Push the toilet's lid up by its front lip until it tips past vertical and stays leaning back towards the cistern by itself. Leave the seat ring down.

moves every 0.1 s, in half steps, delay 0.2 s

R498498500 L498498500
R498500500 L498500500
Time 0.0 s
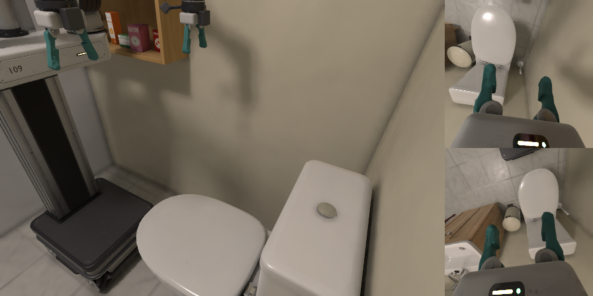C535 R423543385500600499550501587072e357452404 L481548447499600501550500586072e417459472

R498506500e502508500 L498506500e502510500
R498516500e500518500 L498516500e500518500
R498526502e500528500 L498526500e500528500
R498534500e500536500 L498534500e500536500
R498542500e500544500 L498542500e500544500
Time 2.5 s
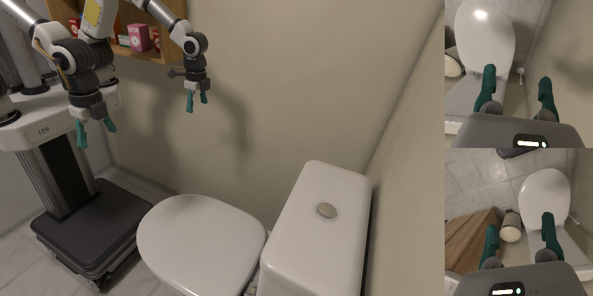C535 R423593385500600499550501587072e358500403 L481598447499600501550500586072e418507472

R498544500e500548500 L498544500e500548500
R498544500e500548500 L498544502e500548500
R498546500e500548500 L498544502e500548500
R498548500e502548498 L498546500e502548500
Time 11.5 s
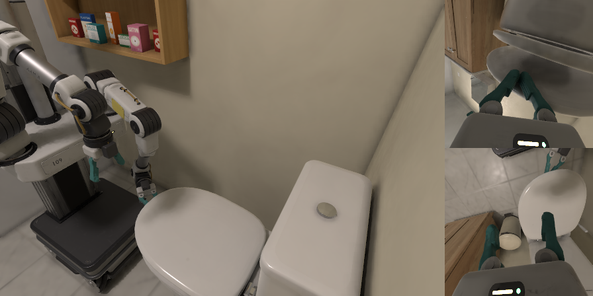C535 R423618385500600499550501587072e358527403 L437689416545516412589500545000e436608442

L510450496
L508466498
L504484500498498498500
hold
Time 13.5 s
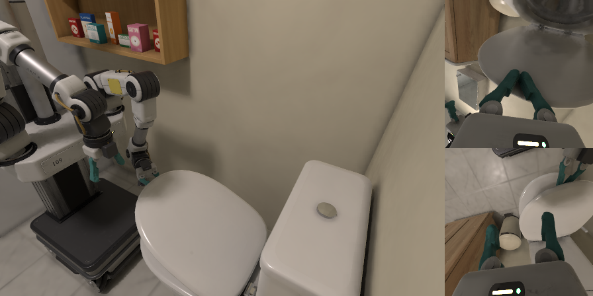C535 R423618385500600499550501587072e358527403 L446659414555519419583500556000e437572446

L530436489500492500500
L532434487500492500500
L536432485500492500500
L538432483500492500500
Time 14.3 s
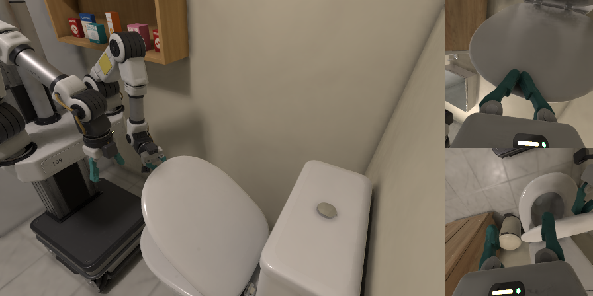C535 R423618385500600499550501587072e358527403 L457637409562520425577500564000e427548455

L550438485498490498500
L554436483496490498500
L554440481496490496500
L556440479496492496500
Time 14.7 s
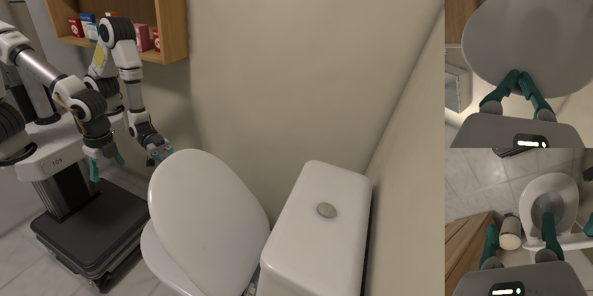C535 R423618385500600499550501587072e358527403 L466625406567520428573499568000e420539461

L558442475496492496500
L557442471496492496500
L555446469496492494500
L553450469496494494500
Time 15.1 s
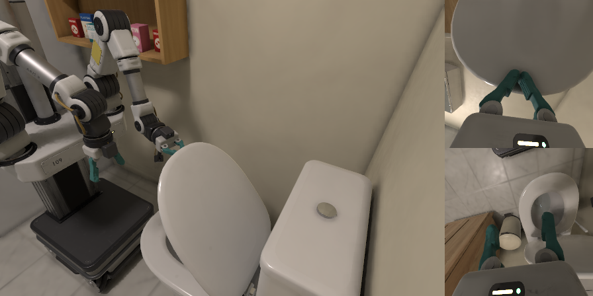C535 R423618385500600499550501587072e358527403 L477614401571517432569500572000e416536464

L555452467496496494500
L555456467496498496500
L557460467496498496500
L557464467498498496500
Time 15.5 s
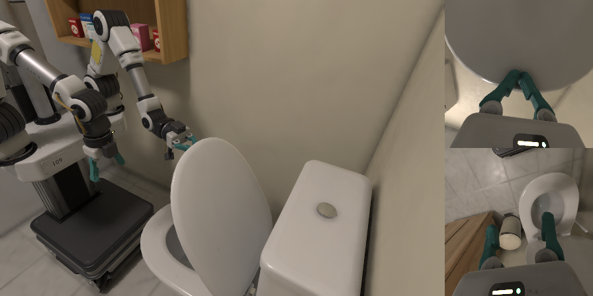C535 R423618385500600499550501587072e358527404 L488605395575513435566500575000e416536463

L559466469498498496500
L559468471498498496500
L559470471496496496500
L557472469496496496500
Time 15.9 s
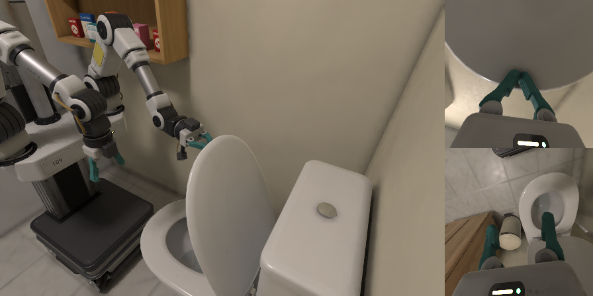C535 R423618385500600499550501587072e357527404 L501597388576509435565500576000e421540461

L555474467496498496500
L553478467498500496500
L553482467498500496500
L551484469498498496500
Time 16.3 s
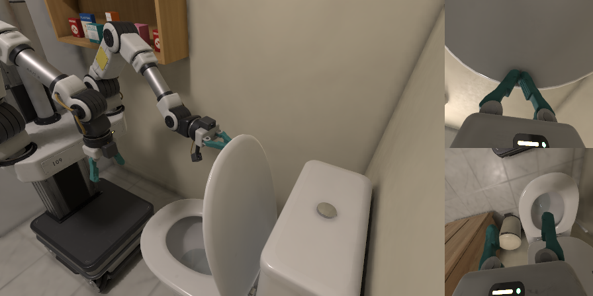C535 R423618385500600499550501587072e357527404 L513592381577506437563500577000e426545457

L547488469
L545490471498498496500
L544494475
L542494477498498498500
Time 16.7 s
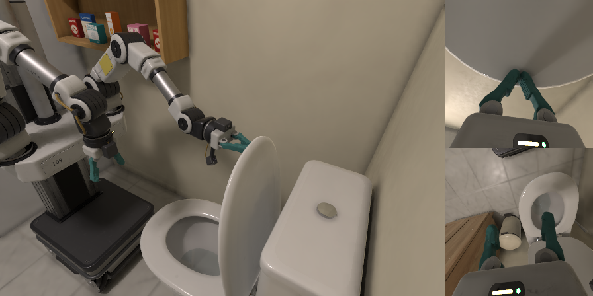C535 R423618385500600499550501587072e357527404 L523589375578504438563500578000e431553453

L538496479498500498500
L534496481498500496500
L530498483
L526498484498498498500
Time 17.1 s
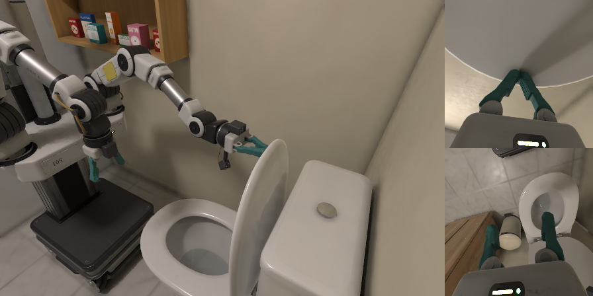C535 R423618385500600499550501587072e357527404 L531588371579502438562500579000e434560450

L524500486
L520502488
L514504492500500498500
hold
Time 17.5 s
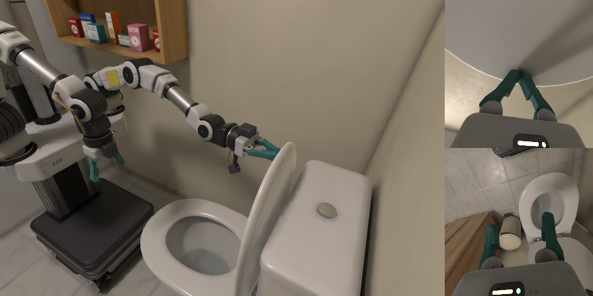C535 R423618385500600499550501587072e357527404 L536587367579500439561500579000e437568447

hold
hold
hold
hold
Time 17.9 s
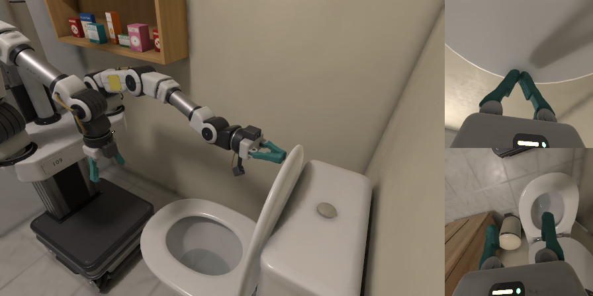C535 R423618385500600499550501587072e357527404 L539588366579499439561499579000e438573446

L496498502
L496496502
hold
hold
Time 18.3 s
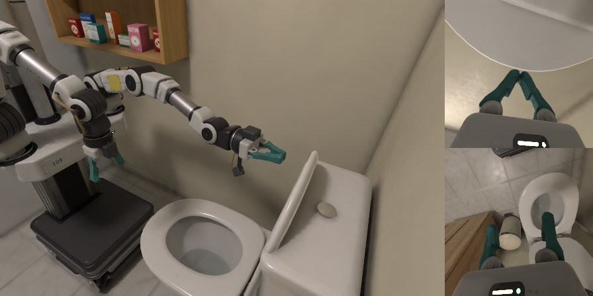C535 R423618385500600499550501587072e357527404 L538588366579499439561499579000e438573446

hold
L488500512500500502540
L476504524502500506540
L467506535504498508540
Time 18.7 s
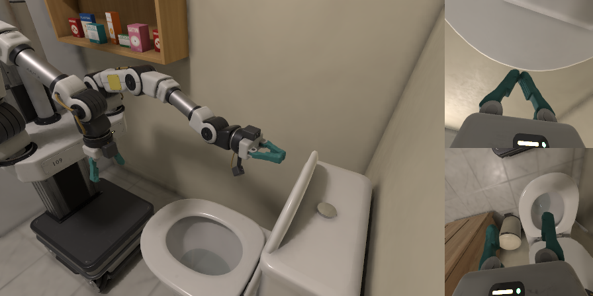C535 R423618385500600499550501587072e357527404 L538588366579499439561499579000e438572446

L461506539506498510540
L457510545508498510540
L453512549508498512540
L449514555510496512540
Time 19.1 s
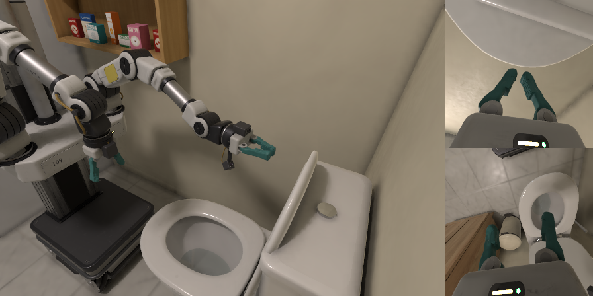C535 R423618385500600499550501587072e357527404 L532589373579505439561500579019e435561450

L443514557510496514500
L437516561510498514500
L433518565510498516500
L435518567510496516500
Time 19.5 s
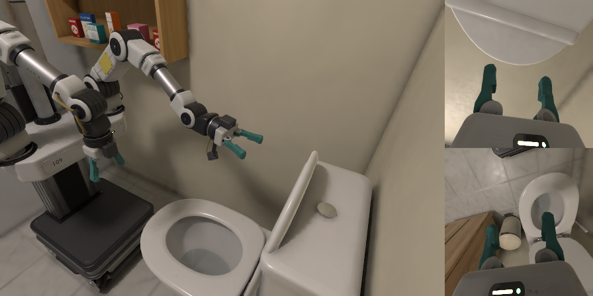C535 R423618385500600499550501587072e357527404 L520593385580516442559500581072e426545458

L437520567510496516500
L439518567510496514500
L441518567510498514500
L445514563510498514500
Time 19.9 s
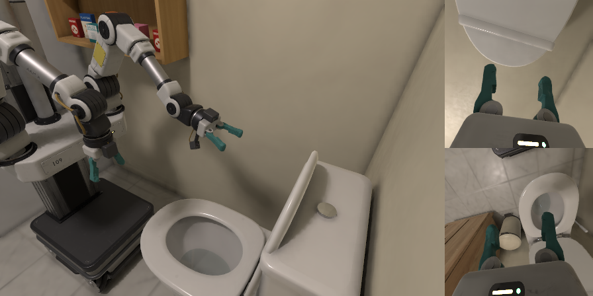C535 R423618385500600499550501587072e357527404 L509596396579526444558500582072e419538463

L449514559510498514500
L453512553508496512500
L457512547508496512500
L463510539506498510500
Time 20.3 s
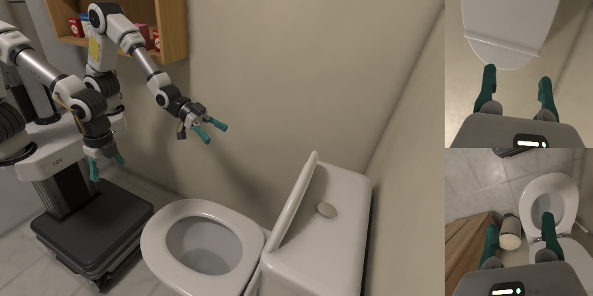C535 R423618385500600499550501587072e358527403 L498599409577537448556500583072e409530471

L469508533506498508500
L480504520
hold
hold
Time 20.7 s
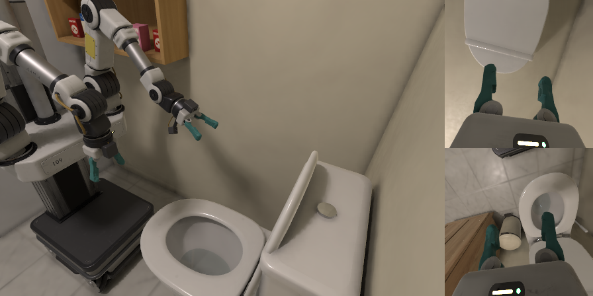C535 R423618385500600499550501587072e358527403 L492601415576543450555500583072e404528474

hold
hold
hold
hold
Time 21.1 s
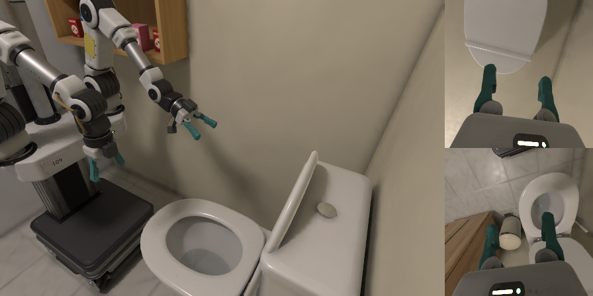C535 R423618385500600499550501587072e358527403 L492601415576543450555500584072e404528474

hold
hold
hold
hold
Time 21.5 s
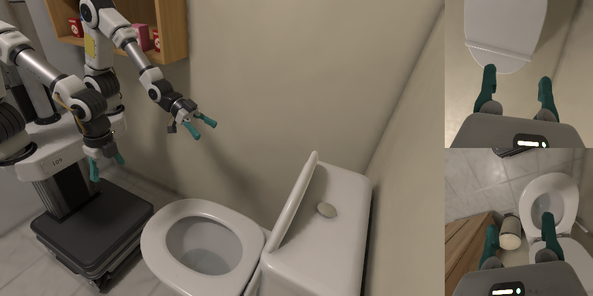C535 R423618385500600499550501587072e358527403 L492601415576543450555500584072e404528474

done
